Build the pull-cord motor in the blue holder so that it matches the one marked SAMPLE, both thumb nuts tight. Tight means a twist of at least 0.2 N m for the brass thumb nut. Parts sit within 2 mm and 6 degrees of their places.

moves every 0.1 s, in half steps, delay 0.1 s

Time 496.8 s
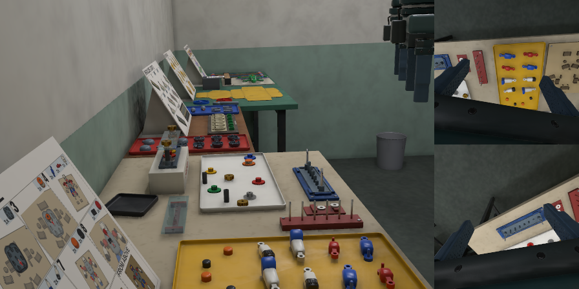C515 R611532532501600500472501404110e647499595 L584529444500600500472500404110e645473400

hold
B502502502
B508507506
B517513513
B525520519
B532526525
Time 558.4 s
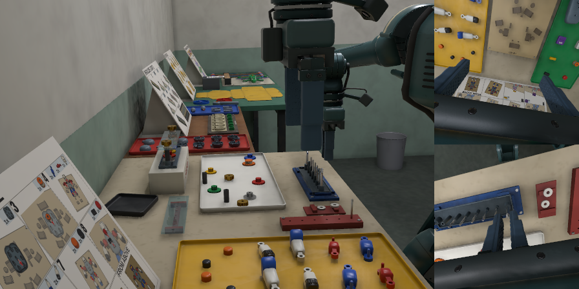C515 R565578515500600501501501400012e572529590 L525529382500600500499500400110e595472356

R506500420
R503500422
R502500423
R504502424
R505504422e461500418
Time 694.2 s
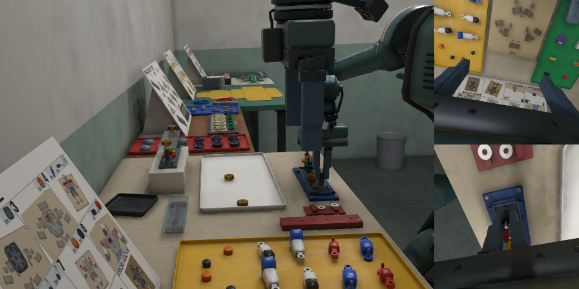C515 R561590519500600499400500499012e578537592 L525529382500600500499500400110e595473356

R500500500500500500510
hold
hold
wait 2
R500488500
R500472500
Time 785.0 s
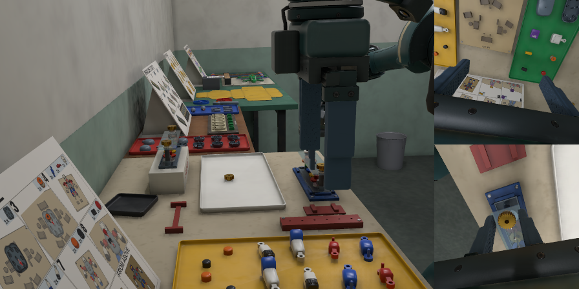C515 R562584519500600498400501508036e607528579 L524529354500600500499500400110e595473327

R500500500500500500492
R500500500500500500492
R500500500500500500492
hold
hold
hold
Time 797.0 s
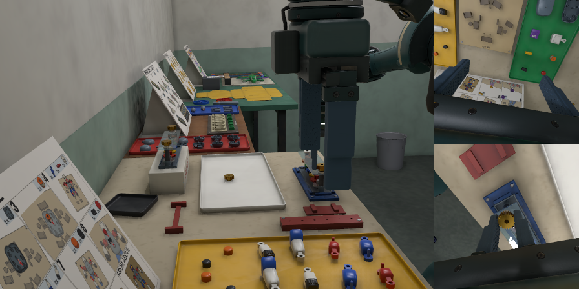C515 R562584519500600499406500535023e607529579 L524529354500600500499500400110e595473327

R500500500500580500500
R502500501500580500500
R501500503498578499500
R499500502498578499500
R500500500500580500500
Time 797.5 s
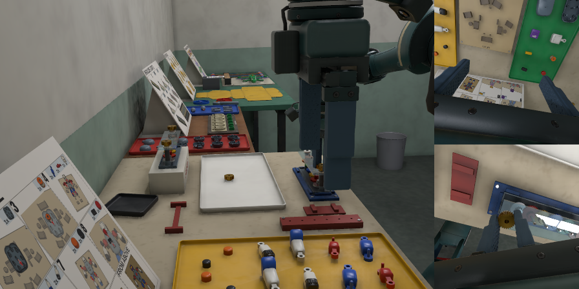C515 R563584519499600499455500589023e608530578 L524529354500600500499500400110e595473327

R500500500500580500500
R500500500500580500500
R500500500500580500500
R500500500500580500500
R502500501500580500500
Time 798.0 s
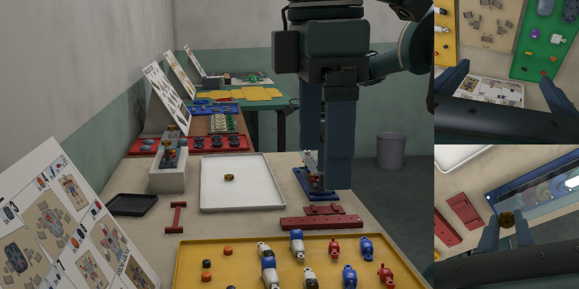C515 R563584518498600500527501596023e608532578 L524529354500600500499500400110e595473327

R502500501500580500500
R500500500500580500500
R500500500498580499500
R500500500498580499500
R500500500500580500500
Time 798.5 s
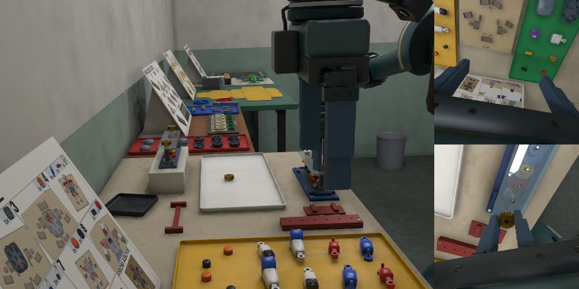C515 R563584518499600501586501552023e608533578 L524529354500600500499500400110e595473327

R500500500500580500500
R500500500500570500500
R500500500500540500500
hold
hold
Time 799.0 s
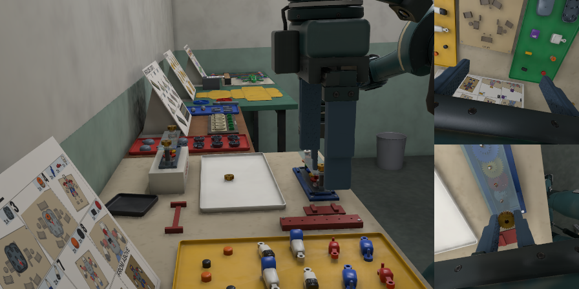C515 R563584517499600501600501492023e608535577 L524529354500600500499500400110e595473327

R500500500500500500515
R500500500500500500513
hold
hold
hold
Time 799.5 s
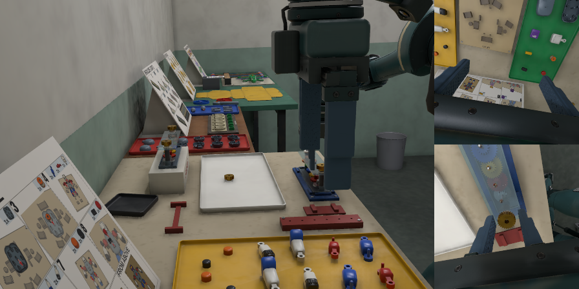C515 R563584517499600501600501491036e608535577 L524529354500600500499500400110e595473327

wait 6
R500500500500492500500
R500500500500470500500
R500500500500448500500
R500500500500438500500
R500500500500438500500
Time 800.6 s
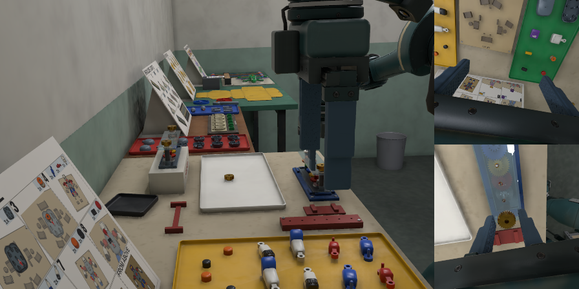C515 R563584517499600501599501512036e608534577 L524529354500600500499500400110e595473327

R500500500500438500500
R500500500500438500500
R501500498500438500500
R501500498500438500500
R498500499500440500500
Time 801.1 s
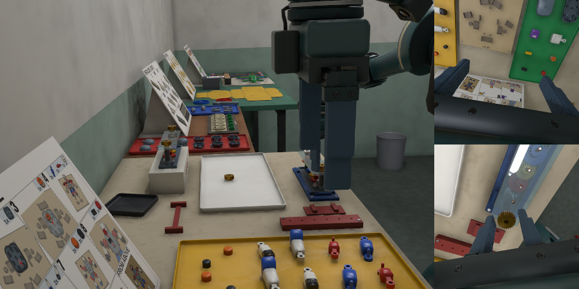C515 R563584518499600500576501565036e608533578 L524529354500600500499500400110e595473327

R498500499500440500500
R500500500500438500500
R500500500500438500500
R500500500500438500500
R500500500500438500500
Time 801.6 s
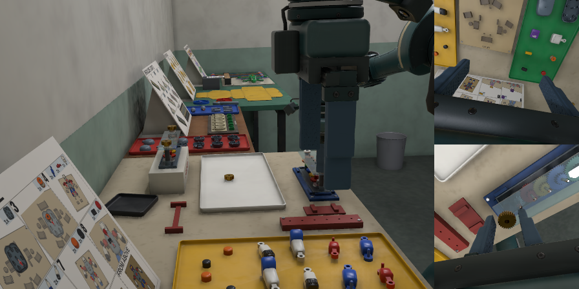C515 R563584518499600500528500596036e607533578 L524529354500600500499500400110e595473327

R500500500500438500500
R500500500500438500500
R500500500500438500500
R500500500500440500500
R500500500500440500500
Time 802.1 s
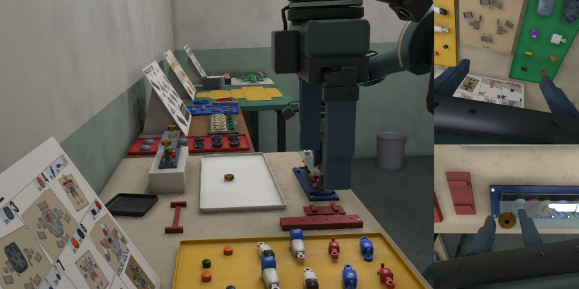C515 R563584519499600499470500595036e607532578 L524529354500600500499500400110e595473327

R499500502500438500500
R499500502500438500500
R500500500500438500500
R501500498500438500500
R500500500500438500500
